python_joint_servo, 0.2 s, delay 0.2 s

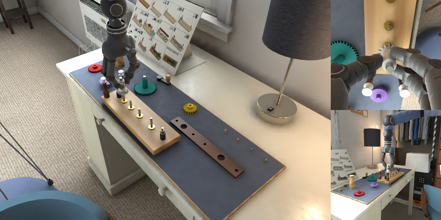R joints 105 37 -116 122 -69 2 -19, 627 -162 133, -1 1 -100, -98 -18 1, 8, tips 0 -15 177, 15 15 178, -15 17 178. Torso joints 706. Base. Camera 402 -949 701, 33 67 -66, 89 -45 -1
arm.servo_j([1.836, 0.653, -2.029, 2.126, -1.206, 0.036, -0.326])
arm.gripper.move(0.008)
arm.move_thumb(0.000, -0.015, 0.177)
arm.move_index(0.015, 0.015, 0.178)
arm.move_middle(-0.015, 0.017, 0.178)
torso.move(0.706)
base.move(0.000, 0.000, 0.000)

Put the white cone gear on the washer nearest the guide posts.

arm.servo_j([1.828, 0.652, -2.031, 2.122, -1.202, 0.028, -0.329])
arm.gripper.move(0.000)
arm.move_thumb(0.000, -0.006, 0.173)
arm.move_index(0.015, 0.009, 0.176)
arm.move_middle(-0.015, 0.009, 0.175)
